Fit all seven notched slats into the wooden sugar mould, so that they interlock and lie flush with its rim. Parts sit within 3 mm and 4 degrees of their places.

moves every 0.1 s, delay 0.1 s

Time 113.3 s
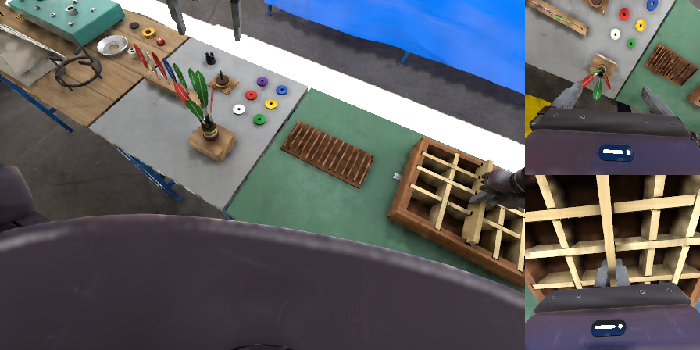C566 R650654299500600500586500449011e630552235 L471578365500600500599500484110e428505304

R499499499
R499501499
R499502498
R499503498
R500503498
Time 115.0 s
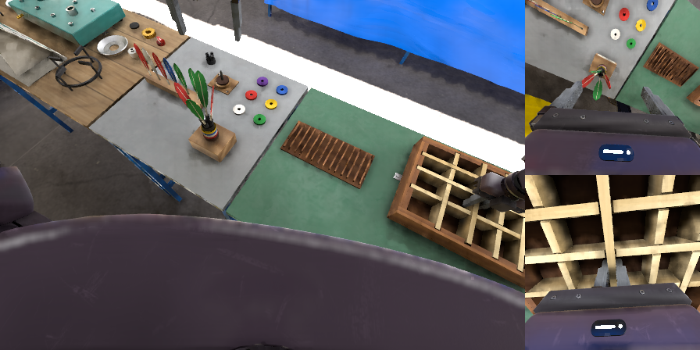C566 R650661299500600500586500449011e630553237 L471578366500600500599500484110e428505304

R499503499
hold
R498502499
hold
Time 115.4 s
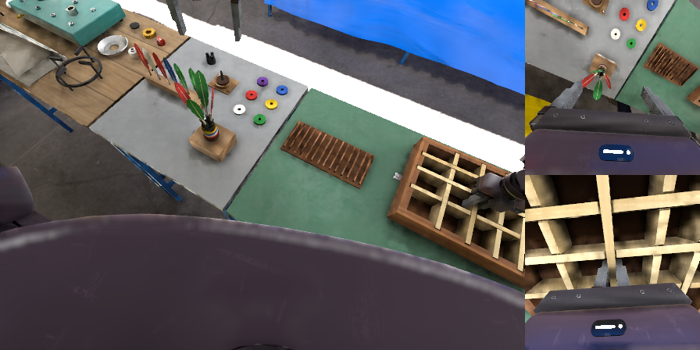C566 R651661299500600500586500449011e630554238 L471578366500600500599500484110e428505304

R499499499
hold
hold
hold
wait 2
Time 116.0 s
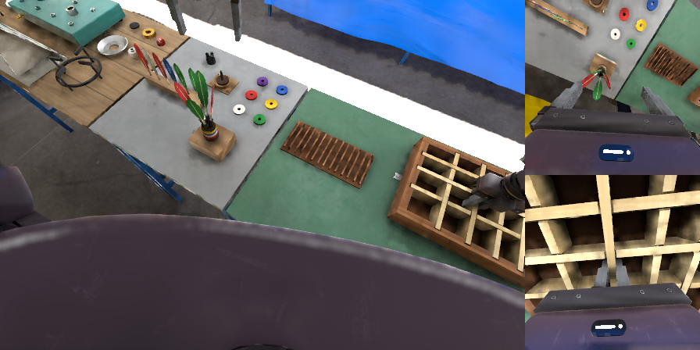C566 R651661299500600500586500449011e630554237 L471578366500600500599500484110e428505304

R499499500500500500516
hold
hold
hold
hold
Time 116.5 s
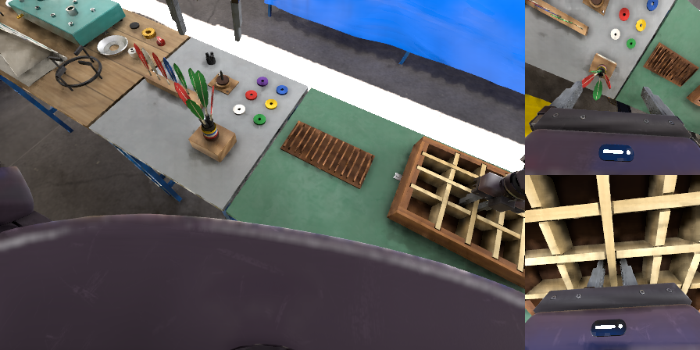C566 R651661299500600500586500449027e630554238 L471578366500600500599500484110e428505304

R498499498
hold
hold
hold
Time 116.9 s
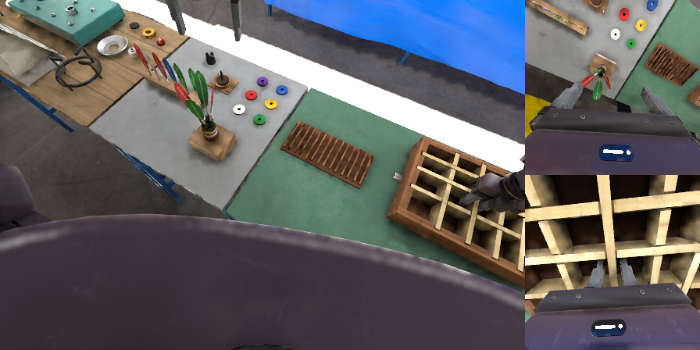C566 R650661299500600500586500449027e630554238 L471578365500600500599500484110e428505304

R499498499
R499495499
R499490499
R500483498
R500477498500500500533
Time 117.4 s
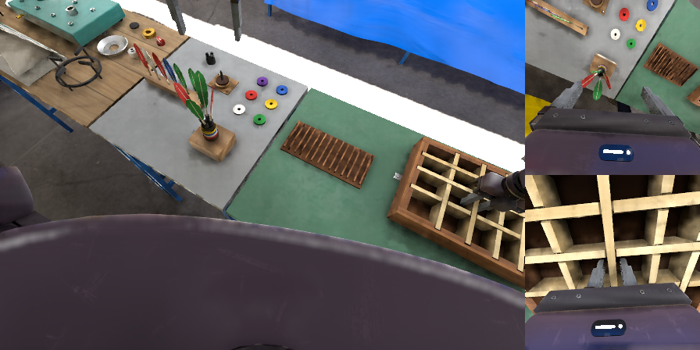C566 R651658298500600500586500449027e630553235 L471578365500600500599500484110e428505304

R498471498
R497467498500500500540
R496466499500500500540
R495467498500500500540
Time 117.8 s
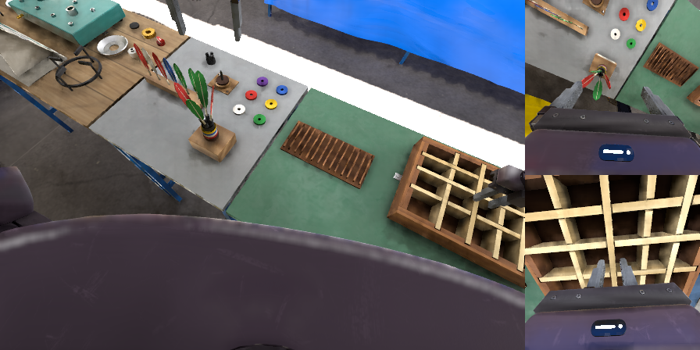C566 R650645298500600500586500449039e631550231 L471578365500600500599500484110e428505304

R491469495500500500540
R487473492500500500540
R489481492500500500540
R493490494500500500540
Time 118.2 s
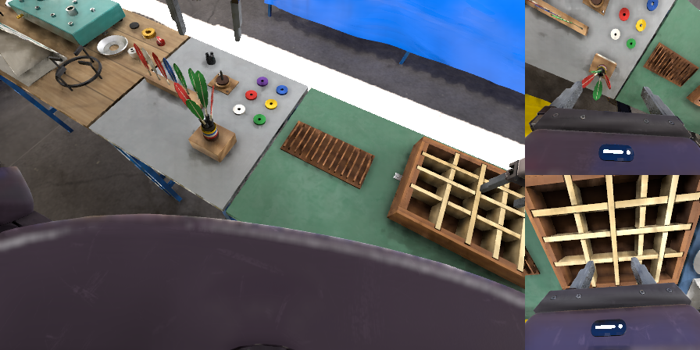C566 R647633296500600501586500449077e631549225 L471578366500600500599500484110e428505304

R495493497
R495493498
R495493497e501497501
R495494495e501498500
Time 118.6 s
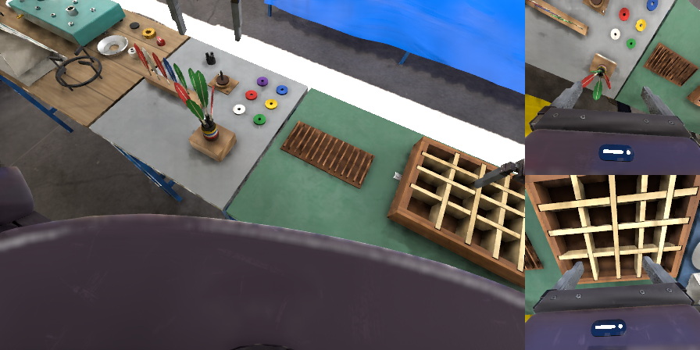C566 R645630295500600501586500449110e631548223 L471578366500600500599500484110e428505304

R494494496e501499500
R494494497e500492503 Le505501502
R496495498e499492504
hold
